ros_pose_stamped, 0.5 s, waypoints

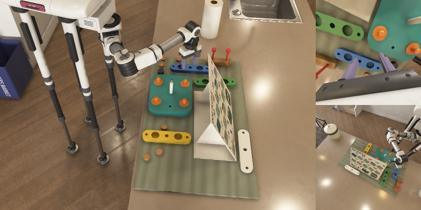R 690 3 118, 0 0 -100, -63 -77 0, 60. Base. Camera 929 -1231 1226, -21 62 -76, 95 33 1
pose: {position: {x: 0.6899, y: 0.0035, z: 0.1184}, orientation: {x: -0.942, y: 0.336, z: -0.002, w: 0.000}}
gripper: {position: 0.0597}
base: {forward: 0.0000, left: 0.0000, turn_left: 0.000}

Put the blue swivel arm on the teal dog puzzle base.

pose: {position: {x: 0.6864, y: 0.0518, z: 0.1181}, orientation: {x: -0.991, y: 0.136, z: 0.001, w: 0.000}}
gripper: {position: 0.0671}
